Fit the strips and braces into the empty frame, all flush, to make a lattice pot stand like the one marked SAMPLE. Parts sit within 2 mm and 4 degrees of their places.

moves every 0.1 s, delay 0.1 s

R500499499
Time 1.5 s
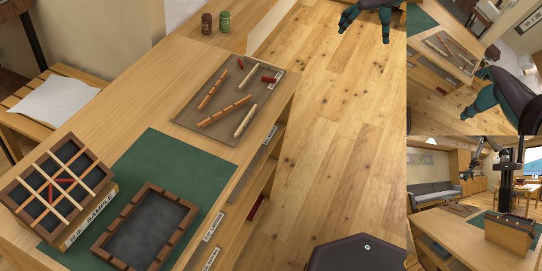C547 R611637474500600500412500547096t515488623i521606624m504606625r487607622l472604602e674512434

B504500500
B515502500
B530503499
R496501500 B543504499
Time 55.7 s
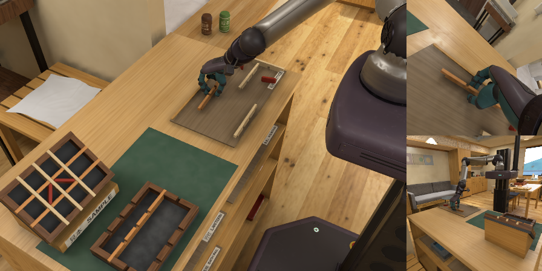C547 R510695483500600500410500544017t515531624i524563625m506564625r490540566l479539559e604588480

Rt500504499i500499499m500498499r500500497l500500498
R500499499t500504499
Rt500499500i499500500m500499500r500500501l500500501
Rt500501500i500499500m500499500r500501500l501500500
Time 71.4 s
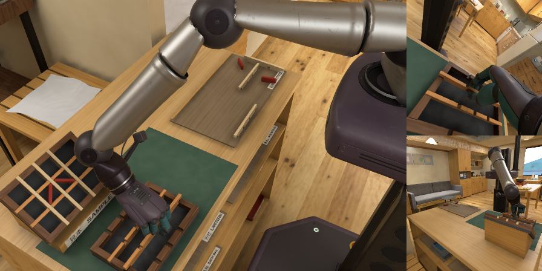C547 R477691360507600496583492444004t516536624i524555626m506556626r490541559l479541554e509585399

R501501500502500499500
hold
hold
R501499500
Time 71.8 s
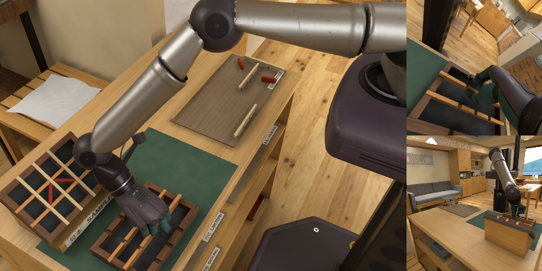C547 R477692360508600498583492444004t516536624i524555626m506556626r490541559l479541554e509586398

hold
hold
R501499500
hold
hold
R501499500
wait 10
R501499500499499500500
hold
hold
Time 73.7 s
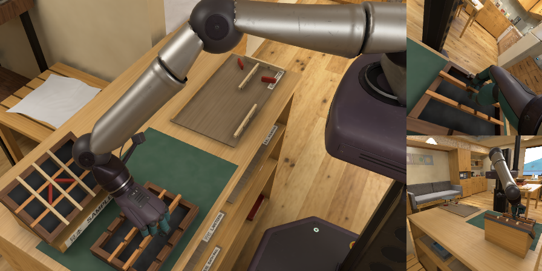C547 R476692360508600498583492445004t516536624i524555626m506556626r490541559l479541554e509586398

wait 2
R502500500
hold
R501501500
R501501500
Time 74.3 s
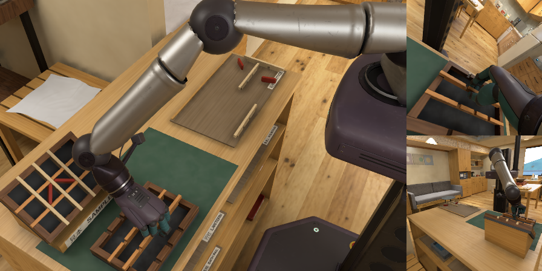C547 R476692360508600497583492445004t516536624i524555626m506556625r490541559l479541554e509586398

R501502500
R502502500
R502503500
R501503500
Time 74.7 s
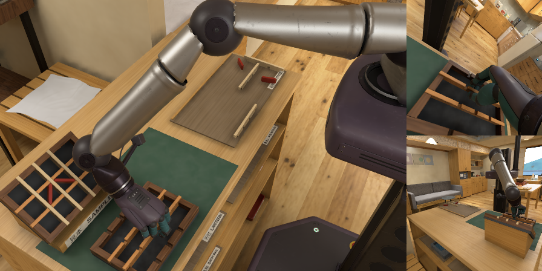C547 R476693360508600497583492445004t516536624i524555626m506556625r490541559l479541554e509587398

R501503500
R501503500
R501503501
R501499500
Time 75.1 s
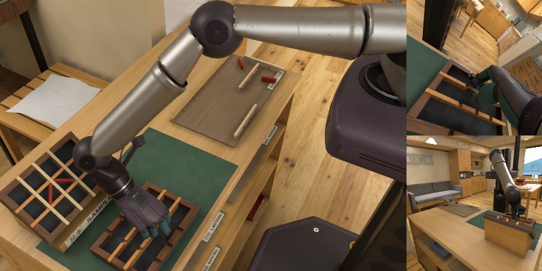C547 R476694359508600497583492445004t516536624i524555626m506556625r490541559l479541554e509588398

hold
hold
hold
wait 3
Rt500508498i499497499m500497499
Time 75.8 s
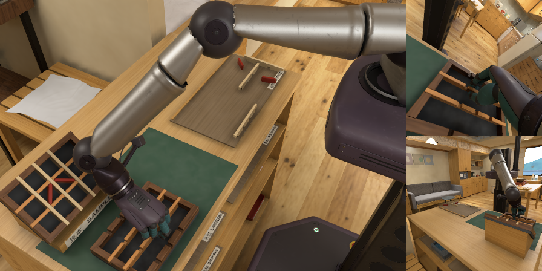C547 R476694359508600497583492445004t516536625i524555626m506556626r490541559l479541554e509588398

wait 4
R502499501
hold
hold
R502499501
R502499501501499500500
hold
R501500500502500500500
